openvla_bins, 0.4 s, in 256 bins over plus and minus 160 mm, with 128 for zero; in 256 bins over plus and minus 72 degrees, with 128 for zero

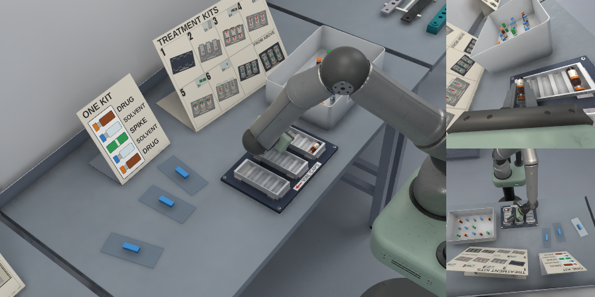R 167 -57 1788, 36 -16 92, 76 63 -19, 15. Camera 1312, -6 -69 -72

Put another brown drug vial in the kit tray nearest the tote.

128 132 132 128 127 128 69
